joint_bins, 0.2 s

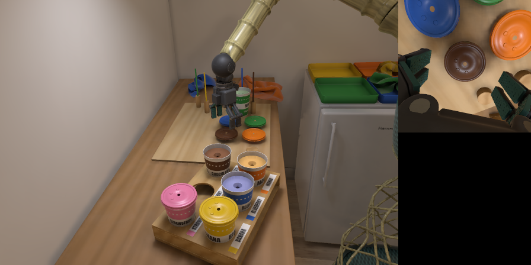R joints 124 30 34 106 -66 -50 8, 726 -184 882, 0 0 -100, -70 71 0, 111. Torso joints 635. Camera 555 854 1438, 23 -84 -49, -97 -22 -8

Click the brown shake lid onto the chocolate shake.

125 126 127 127 127 131 129 254 128
